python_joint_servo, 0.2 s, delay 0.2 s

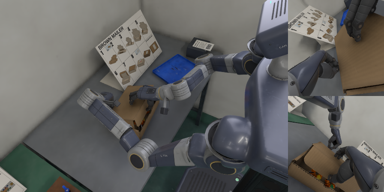R joints 19 54 -86 109 0 -84 67, 491 29 115, 37 5 -93, 91 20 37, 64, tips 15 6 125, 23 85 125, 6 85 125, -10 40 62, -21 40 56. L joints 10 59 -27 49 55 -84 -58, 629 90 68, 0 0 -100, -33 94 0, 0, tips 15 -47 122, 23 -49 125, 5 -47 124, -11 -43 56, -22 -42 51. Torso joints 558. Base. Camera 100 550 922, 38 -54 -75, -86 -51 -6
right.servo_j([0.326, 0.937, -1.499, 1.907, 0.002, -1.473, 1.174])
right.gripper.move(0.064)
right.move_thumb(0.015, 0.006, 0.125)
right.move_index(0.023, 0.085, 0.125)
right.move_middle(0.006, 0.085, 0.125)
right.move_ring(-0.010, 0.040, 0.062)
right.move_little(-0.021, 0.040, 0.056)
left.servo_j([0.178, 1.024, -0.472, 0.859, 0.966, -1.465, -1.017])
left.gripper.move(0.000)
left.move_thumb(0.015, -0.047, 0.122)
left.move_index(0.023, -0.049, 0.125)
left.move_middle(0.005, -0.047, 0.124)
left.move_ring(-0.011, -0.043, 0.056)
left.move_little(-0.022, -0.042, 0.051)
torso.move(0.558)
base.move(0.000, 0.000, 0.000)

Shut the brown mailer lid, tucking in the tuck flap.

right.servo_j([0.325, 0.949, -1.478, 1.895, 0.063, -1.479, 1.155])
right.gripper.move(0.050)
right.move_thumb(0.015, 0.009, 0.125)
right.move_index(0.024, 0.083, 0.125)
right.move_middle(0.006, 0.084, 0.125)
right.move_ring(-0.010, 0.041, 0.059)
right.move_little(-0.022, 0.041, 0.053)
left.servo_j([0.178, 1.021, -0.473, 0.860, 0.966, -1.466, -1.019])
left.move_thumb(0.019, -0.072, 0.107)
left.move_index(0.019, -0.036, 0.118)
left.move_middle(0.005, -0.036, 0.115)
left.move_ring(-0.011, -0.043, 0.057)
left.move_little(-0.021, -0.041, 0.052)
